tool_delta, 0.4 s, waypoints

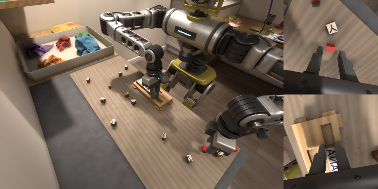R 74 465 432, 11 98 -14, -78 0 -63, 19. L 250 449 178, 0 100 0, -45 0 -89, 31. Base. Camera 513, 1 73 68, 100 -2 0

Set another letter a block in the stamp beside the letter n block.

R498500500500500500481 L500500500 B500500500
